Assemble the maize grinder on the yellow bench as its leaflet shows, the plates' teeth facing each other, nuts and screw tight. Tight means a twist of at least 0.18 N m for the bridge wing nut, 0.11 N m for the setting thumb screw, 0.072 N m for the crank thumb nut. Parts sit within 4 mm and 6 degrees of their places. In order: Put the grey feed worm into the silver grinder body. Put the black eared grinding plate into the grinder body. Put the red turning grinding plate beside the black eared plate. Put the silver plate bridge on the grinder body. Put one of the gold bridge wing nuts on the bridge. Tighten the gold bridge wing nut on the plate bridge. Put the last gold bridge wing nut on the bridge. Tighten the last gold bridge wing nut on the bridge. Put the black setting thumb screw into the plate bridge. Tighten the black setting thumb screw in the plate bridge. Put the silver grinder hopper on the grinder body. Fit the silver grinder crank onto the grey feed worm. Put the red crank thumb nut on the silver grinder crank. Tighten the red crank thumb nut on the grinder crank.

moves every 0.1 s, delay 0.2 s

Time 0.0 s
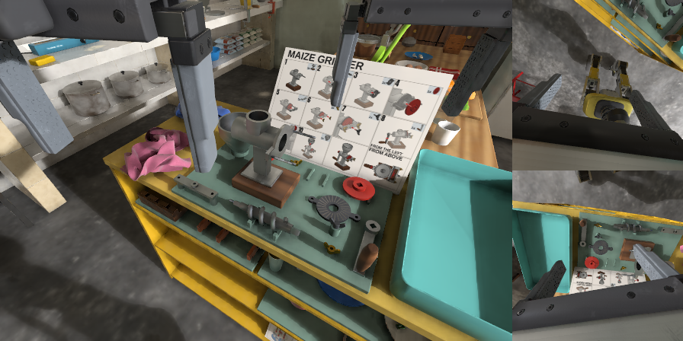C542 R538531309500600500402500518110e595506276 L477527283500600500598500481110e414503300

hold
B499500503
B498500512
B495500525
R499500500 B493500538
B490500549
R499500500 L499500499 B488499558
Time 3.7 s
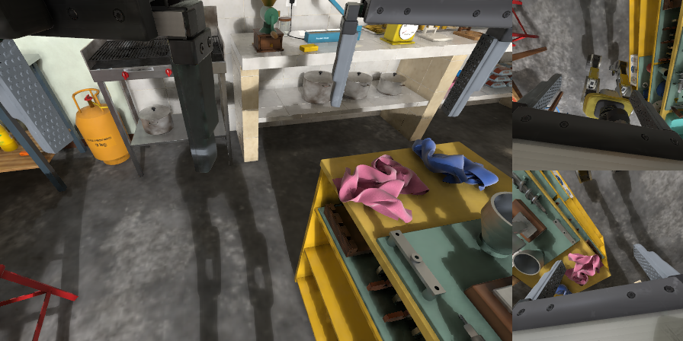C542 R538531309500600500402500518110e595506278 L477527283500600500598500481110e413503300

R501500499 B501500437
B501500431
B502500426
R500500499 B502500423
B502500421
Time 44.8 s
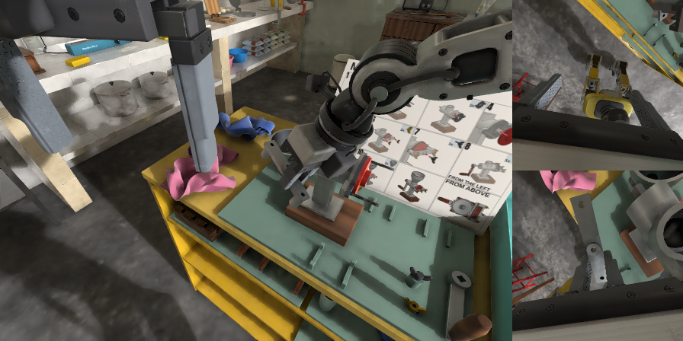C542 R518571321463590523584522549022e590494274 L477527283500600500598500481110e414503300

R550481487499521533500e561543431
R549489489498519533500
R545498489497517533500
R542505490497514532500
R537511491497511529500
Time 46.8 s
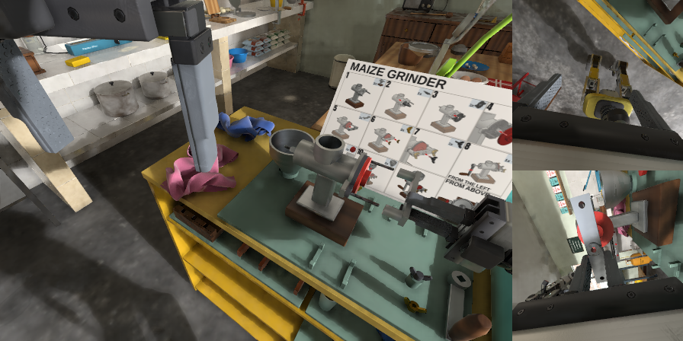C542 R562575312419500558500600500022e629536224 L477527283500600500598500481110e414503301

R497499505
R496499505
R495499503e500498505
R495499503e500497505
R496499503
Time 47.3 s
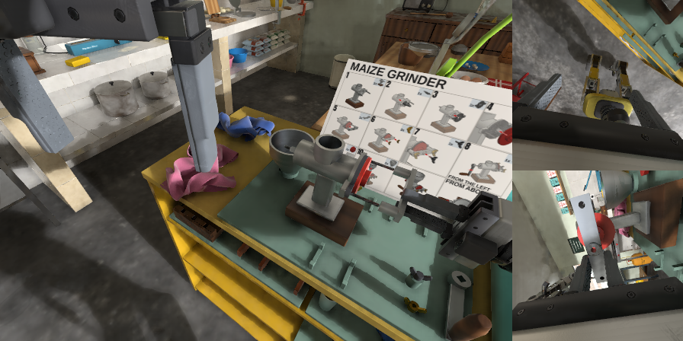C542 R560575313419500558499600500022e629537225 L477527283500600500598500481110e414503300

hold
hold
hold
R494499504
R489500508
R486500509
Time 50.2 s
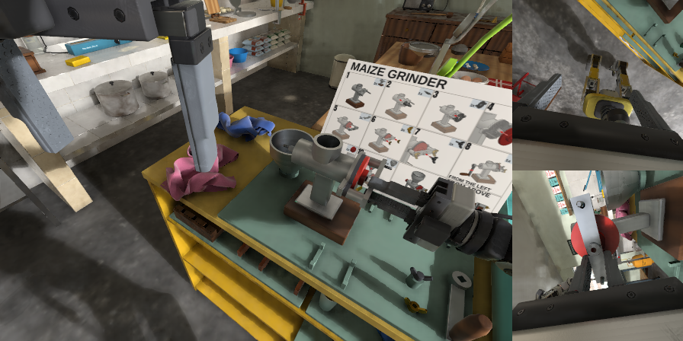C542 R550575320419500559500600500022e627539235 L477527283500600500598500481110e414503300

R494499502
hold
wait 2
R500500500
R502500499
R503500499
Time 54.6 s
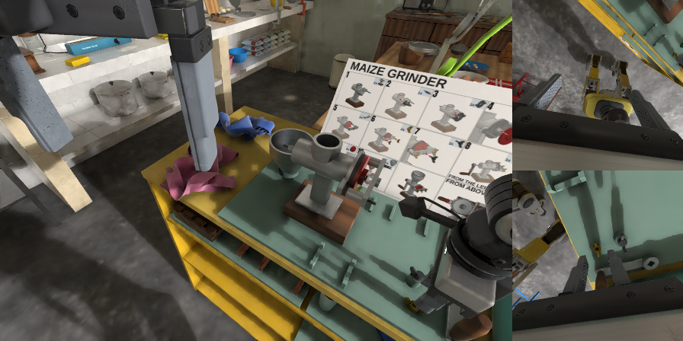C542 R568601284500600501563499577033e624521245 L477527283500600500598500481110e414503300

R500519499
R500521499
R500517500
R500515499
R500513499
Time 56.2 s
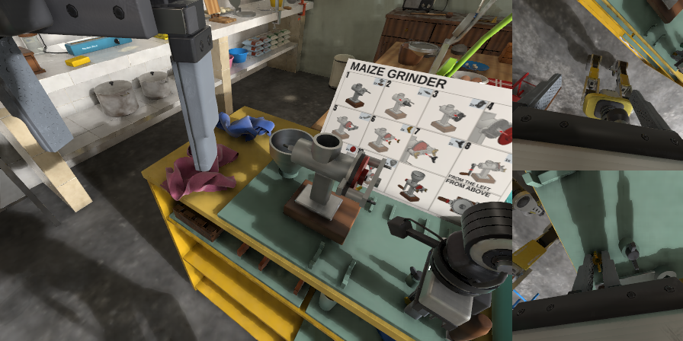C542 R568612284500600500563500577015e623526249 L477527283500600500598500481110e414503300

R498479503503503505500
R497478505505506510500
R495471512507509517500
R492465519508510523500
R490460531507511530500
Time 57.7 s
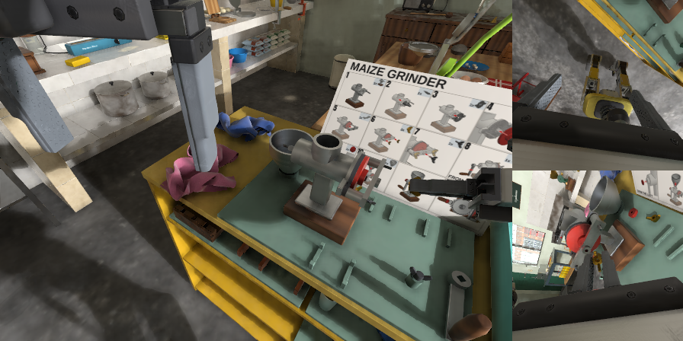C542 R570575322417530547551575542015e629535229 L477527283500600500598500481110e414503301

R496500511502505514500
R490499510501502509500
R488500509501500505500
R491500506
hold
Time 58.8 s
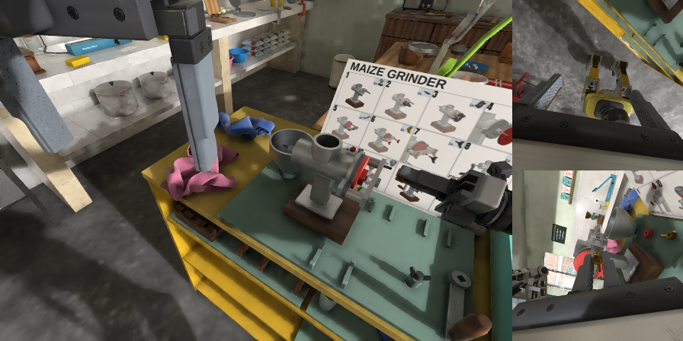C542 R568576331419500559529587541015e627545235 L477527283500600500598500481110e414503301

R496499502
R496499503
R496499503
R496500503
hold
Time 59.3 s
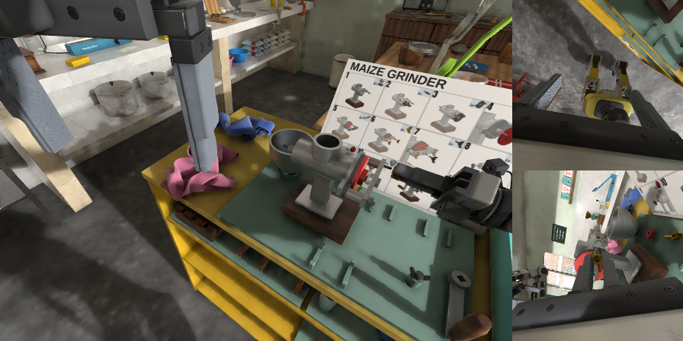C542 R566575332419500559529587541015e626545236 L477527283500600500598500481110e414503301

hold
hold
hold
R501500498
R504500497
R505500496
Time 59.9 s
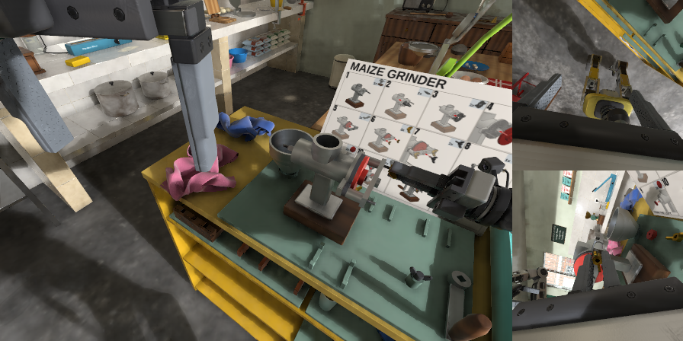C542 R565575333419500559529587540015e626545237 L477527283500600500598500481110e414503300

R505500496
R503500497
hold
hold
hold
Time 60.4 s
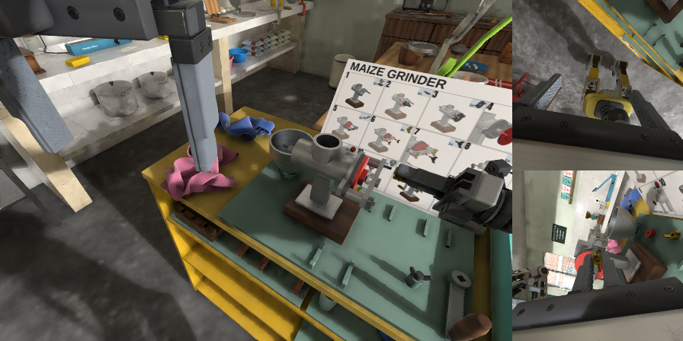C542 R567575331419500559529587541015e626545235 L477527283500600500598500481110e414503300

R500500502
R499500503
R498500503
R497499503e499498505
R496499503
R495500503
hold
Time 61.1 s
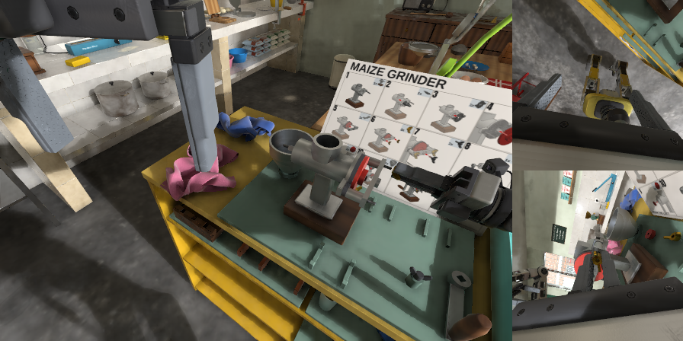C542 R566575332419500559529587541015e626545236 L477527283500600500598500481110e414503301

hold
hold
R499501500
R501501499
R503500498
R505500497
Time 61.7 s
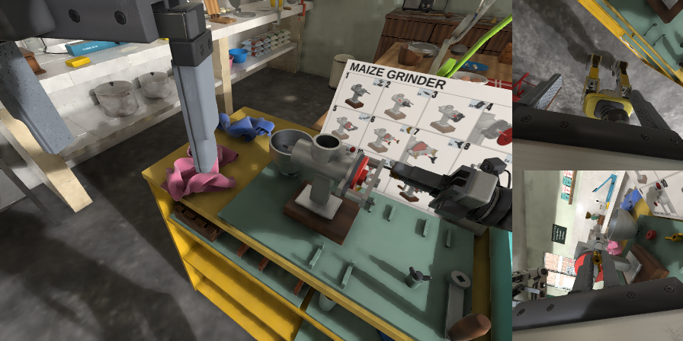C542 R566575333419500559529587541015e626545237 L477527283500600500598500481110e414503301

hold
R501500499
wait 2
R499500500
R498501501
R496501502
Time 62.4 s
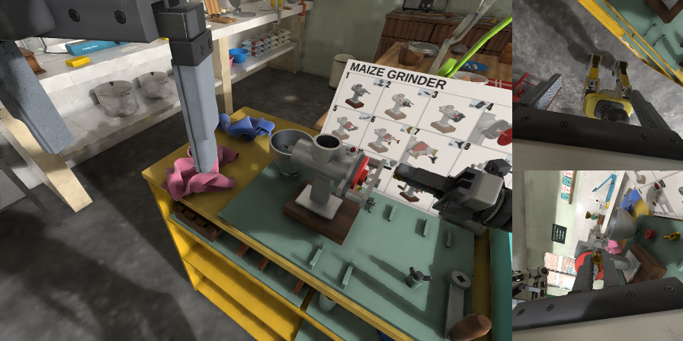C542 R567575332419500559529587541015e626544236 L477527283500600500598500481110e414503301

R495500503
R495500503
R496500503
hold
hold
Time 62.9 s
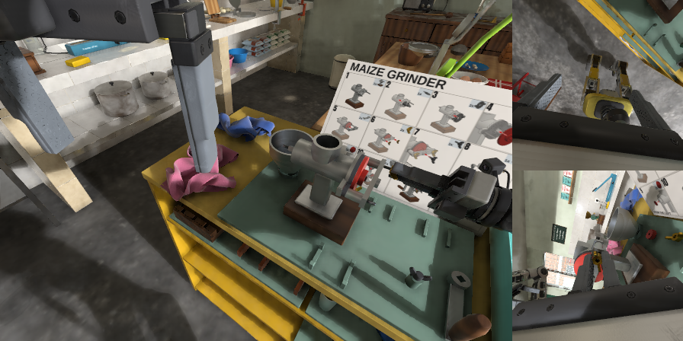C542 R565575333419500559529587541015e626545237 L477527283500600500598500481110e414503301

hold
R498500502
R495500504497500502500
R496500503482500513500
R499500502465500525500
R499500502457500531500e500491506
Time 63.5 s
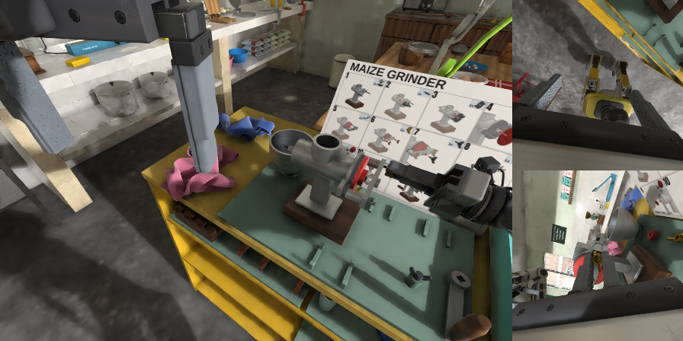C542 R564575334419500559528587539015e625545238 L477527283500600500598500481110e414503301

R499500502456501532500
R499500502456501532500
R499500502459500530500
R499500502474500519500
R499500502490500507527
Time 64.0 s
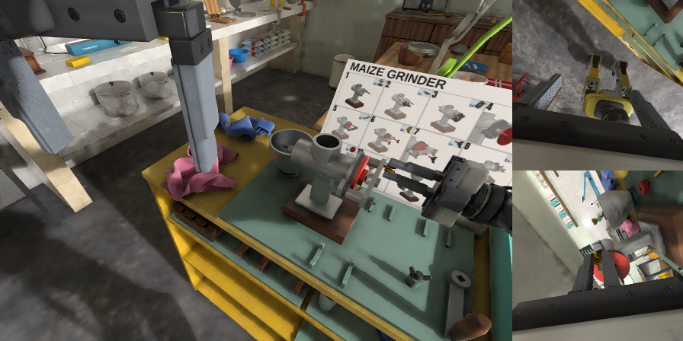C542 R564575334419500559477592469015e626541240 L477527283500600500598500481110e414503301

hold
R500500501
R504499498
R507497496
R506494499
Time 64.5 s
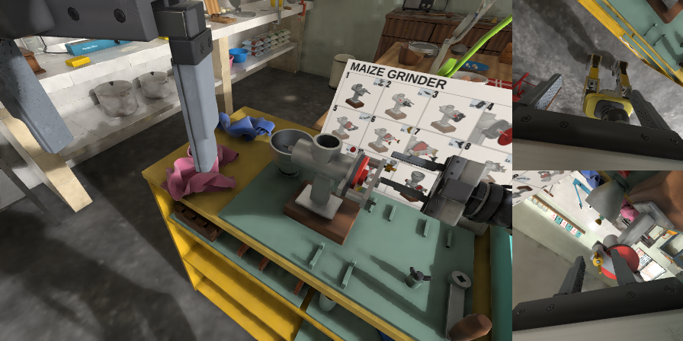C542 R564575334419500559463578449042e626540241 L477527283500600500598500481110e414503300

R504493503
R503495503
R501498501
hold
hold
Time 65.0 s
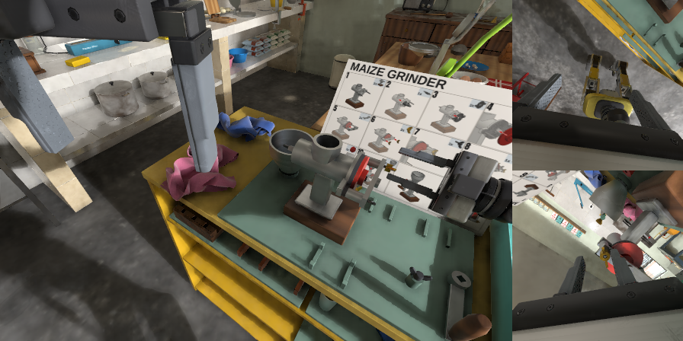C542 R566573334419500559463578449042e626539240 L477527283500600500598500481110e414503301

R495491494505500497500
R491483489509500494500
R496479495511500492500e503491493
R505483505511500492500
R512493515511500492500
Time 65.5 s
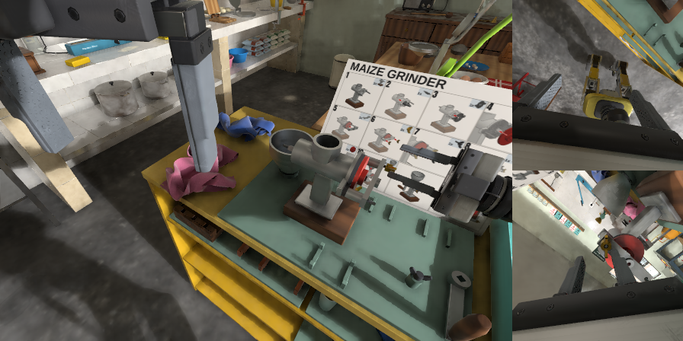C542 R564568332419500559468584456042e627538237 L477527283500600500598500481110e414503301

R516504520511500492500
R514514516511500493500
R508521509511500492500
R497520495511500492500
R489514484511501492500
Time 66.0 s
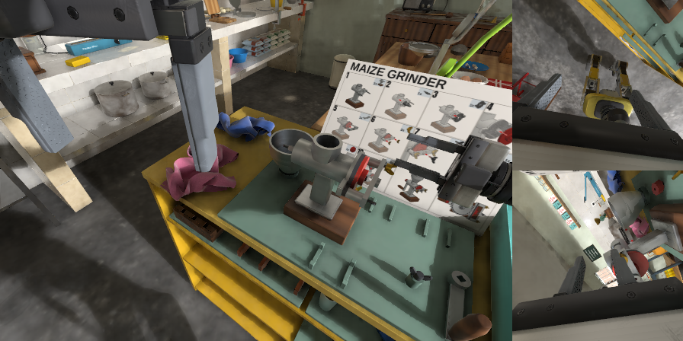C542 R570569339419500558481595474042e626538241 L477527283500600500598500481110e414503300

R483505475511500492500
R482495472511500492500
R486486479511500492500
R494480492511500492500
R503480506511499493500
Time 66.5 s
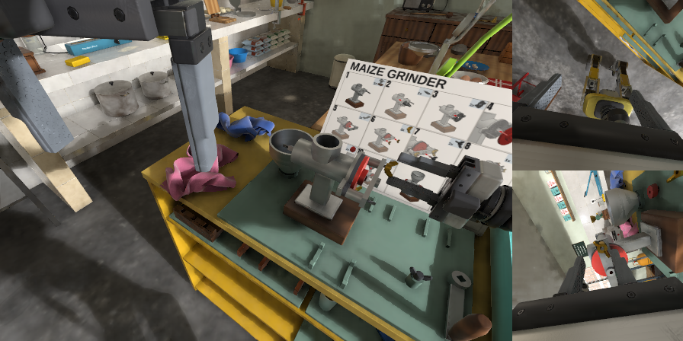C542 R563572329419500559496600494042e627541235 L477527283500600500598500481110e414503301

R510484515511500493500
R514495521511500493500e497497514
R515504522511500492500
R508516513511500492500
R500523501511501492500
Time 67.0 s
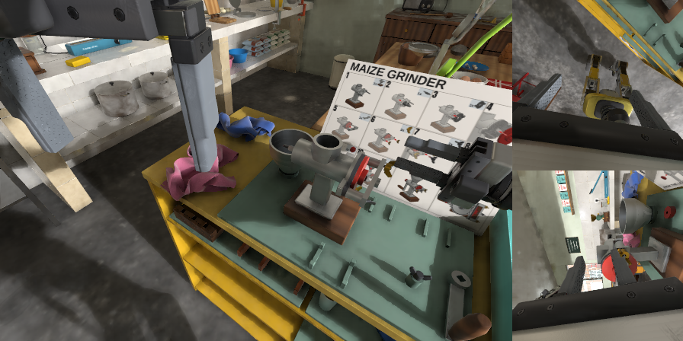C542 R567565334419500558510598514042e627539236 L477527283500600500598500481110e414503301

R491523488511501492500
R484518478511500492500
R481507475510500492500
R483496478510500492500
R491484488511499492500
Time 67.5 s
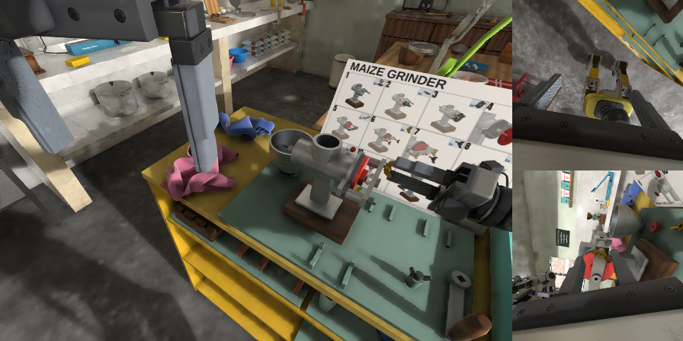C542 R564575330419500559525591534042e626543236 L477527283500600500598500481110e414503300

R499479498511499493500
R507479510511499493500
R512485518511500492500
R513495520511500492500
R510510514511500493500
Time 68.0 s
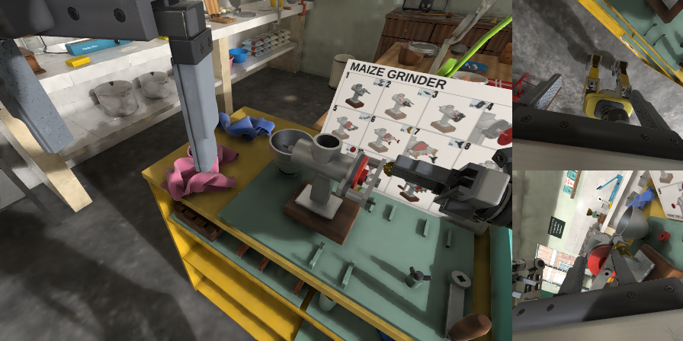C542 R562567329419500558537578551042e628542232 L477527283500600500598500481110e414503301

R504521505511501493500
R497528496511501492500
R490526485510500492500e500507494
R486520479510500492500
R486504480510500492500
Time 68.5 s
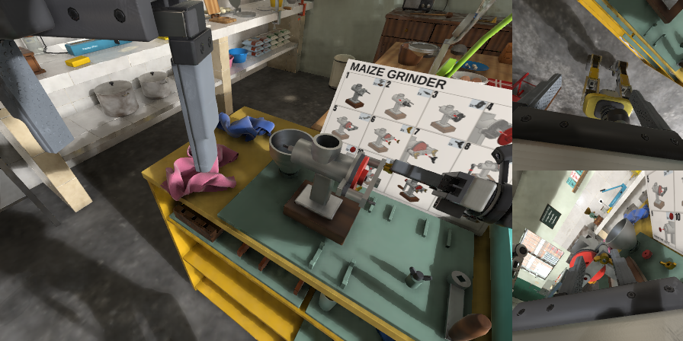C542 R564574332419499559547559565042e626546235 L477527283500600500598500481110e414503301

R490490485511500492500
R496479495511500492500
R503474504511499492500
R509479512511499493500
R512491517511500493500
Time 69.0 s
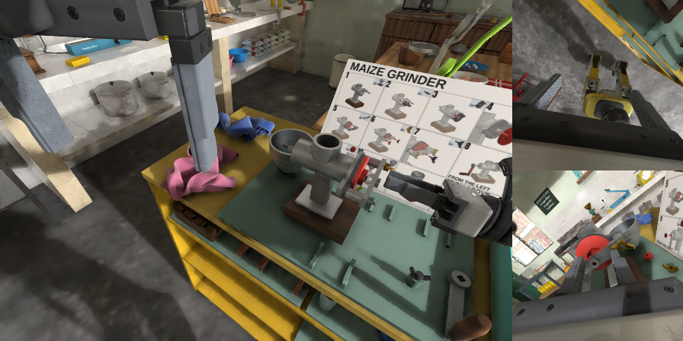C542 R560572325419500559555538574042e627545230 L477527283500600500598500481110e414503301

R511509516511500492500
R508522513511501492500
R502531503511501492500
R497529496510500493500
R500511501506500495500
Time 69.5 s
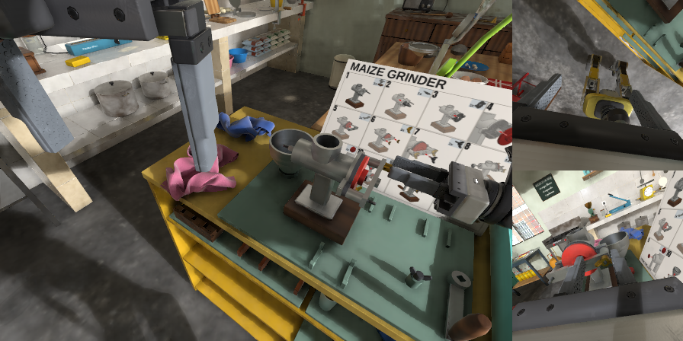C542 R564574332419499559558514580042e626547234 L477527283500600500598500481110e414503301

R504489510
R501487511
R495495507e499497507
R495500503e499498505
hold
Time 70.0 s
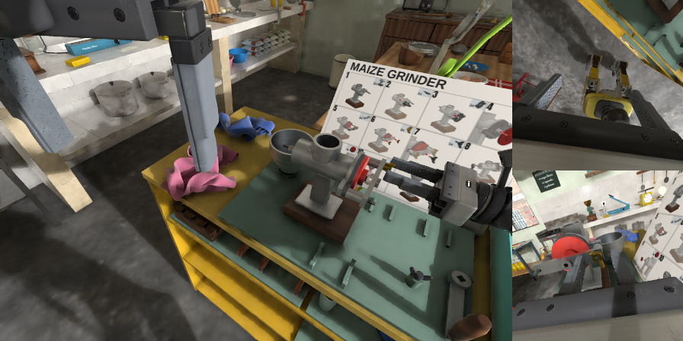C542 R564576334419500559558504581042e625550236 L477527283500600500598500481110e414503301

hold
hold
R500499501500500500460
R500499501497500502460
R500500501483500513467
R501500500467500524500
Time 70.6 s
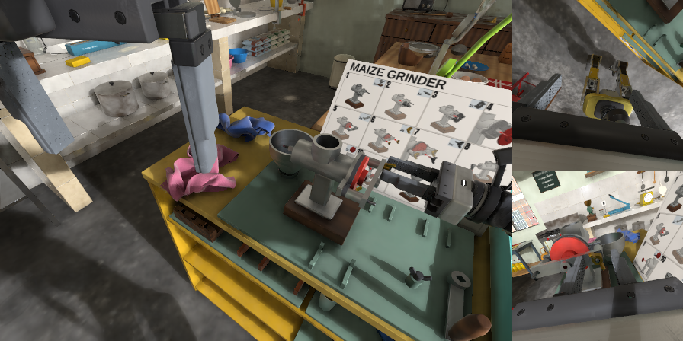C542 R563576334419500559559504581033e625549237 L477527283500600500598500481110e414503301

R501500500460500528500
R501501500459500529500
R501501500458500530500e501490505
R501501500458500530500
R501500500459500529500
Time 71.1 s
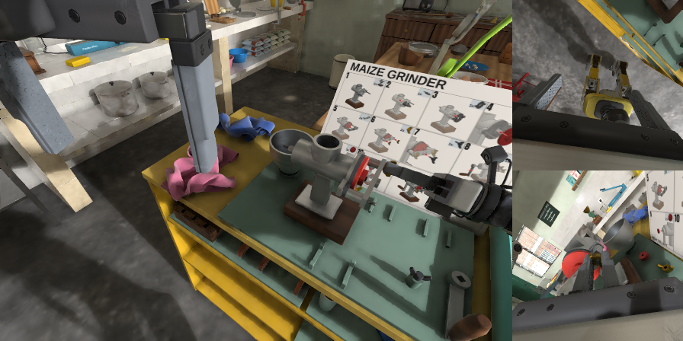C542 R563575335419500559544566561014e625547238 L477527283500600500598500481110e414503301

R501500500459500529500
R501500500458500530500
R501500499458500530500
R501500499459500530500e500490505
R501500499461500528500
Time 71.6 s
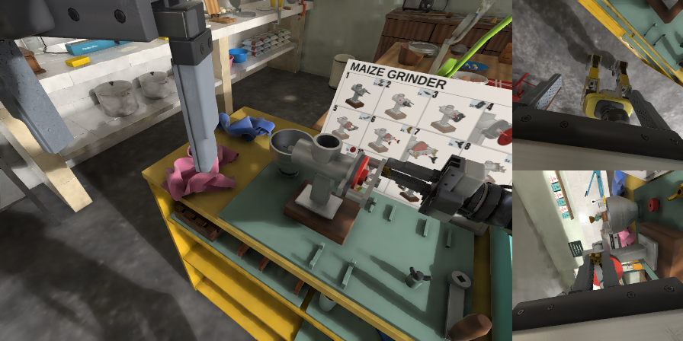C542 R563575335419500559494600493014e625543241 L477527283500600500598500481110e414503301

R501500499475500518500
hold
R501500500498500502500
hold
R501500499499500501516
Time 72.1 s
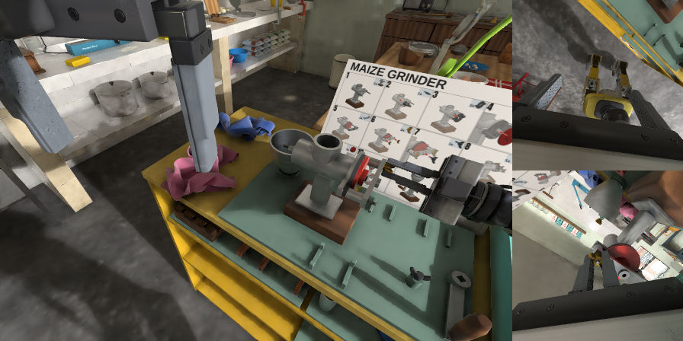C542 R563575335419500559461575446014e625539242 L477527283500600500598500481110e414503300

hold
hold
hold
hold
hold
hold
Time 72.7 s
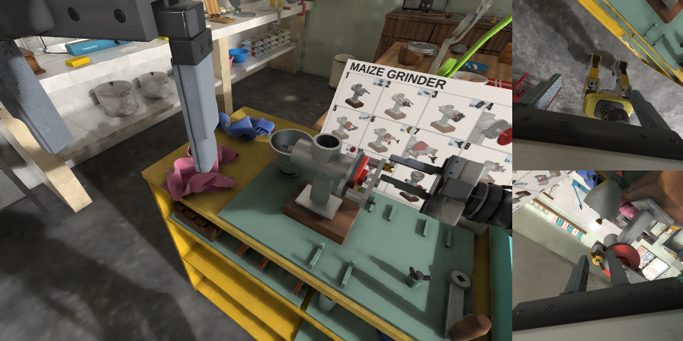C542 R563575334419500559460574446030e625539242 L477527283500600500598500481110e414503301

R509500494
R517500488
R518500489501500498500
R512500494503500494500
R510498502505500488500
R512496509507500482500
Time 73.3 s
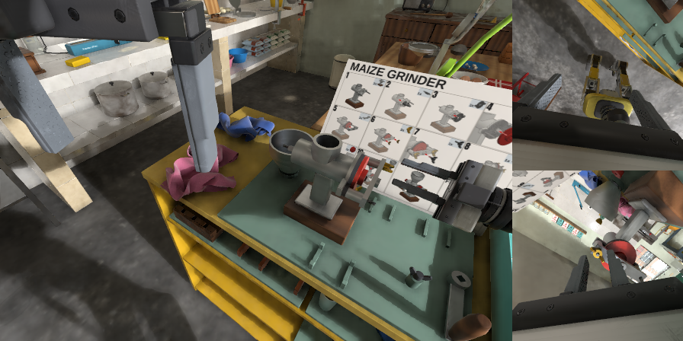C542 R569575331419500559461575446030e627538238 L477527283500600500598500481110e414503301

R517493517510499474500
R520491523512497467505
R518491528513493463500e494474519
R516493529514489461500e490472527
R513497527514484461500e486473530
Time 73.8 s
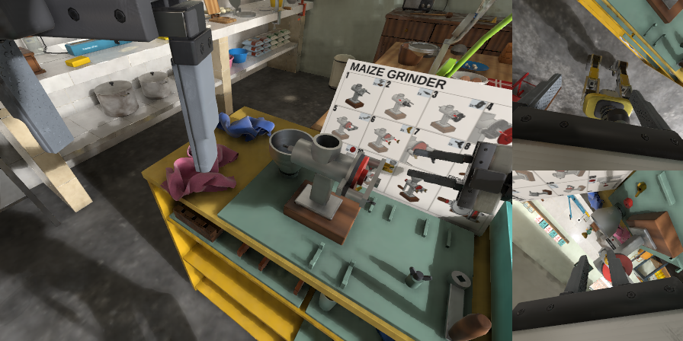C542 R576573337423523559495591458032e627532238 L477527283500600500598500481110e414503301

R510500524513481462500
R506502521512477464500
R503506518511474466500
R499508515510471468505
R496510513510468470500
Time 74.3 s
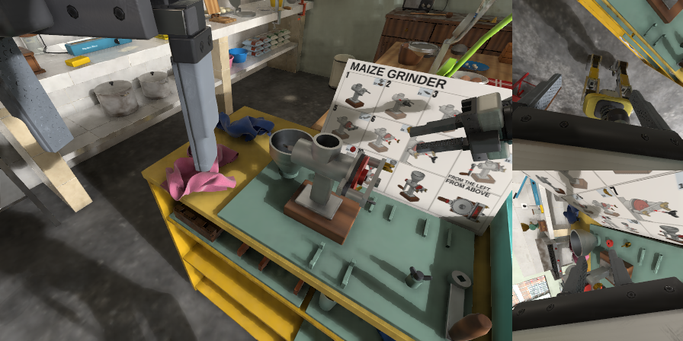C542 R583571349434557549559579487035e619519255 L477527283500600500598500481110e414503300

R494512511509466472500
R492514509507465474500
R489516506506463476500
R487518504506462478500e470500524
R486519502505461479505e471501520
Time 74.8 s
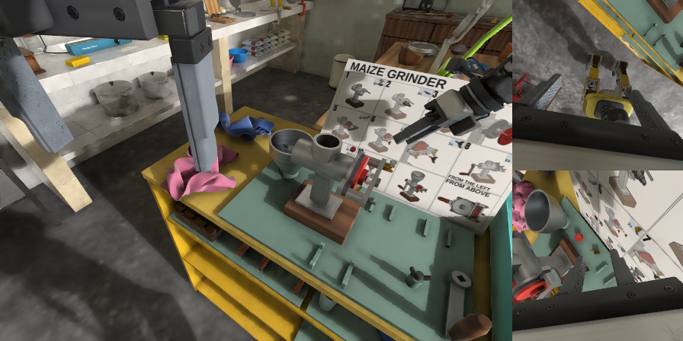C542 R581577357454585526582529549040e605517272 L477527283500600500598500481110e414503301

R484521500504460480500e472504519
R481524497502460481497
R480526496501460482500
R479526495500462484500e478512512
R480526494500466486500
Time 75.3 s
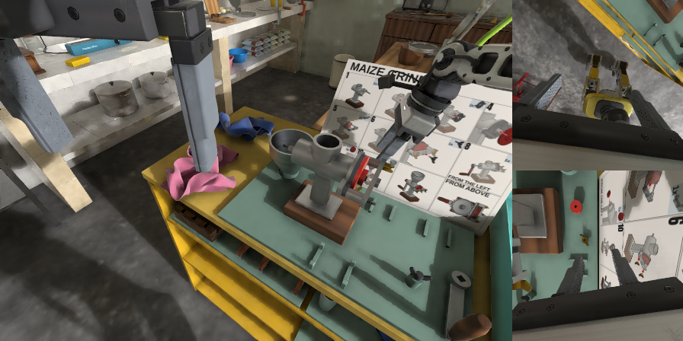C542 R573588358478597507532500595042e590519283 L477527283500600500598500481110e414503300

R484522494499474490500
R488517495499482493500
R494510498500491496500
R498504499500497499500
hold
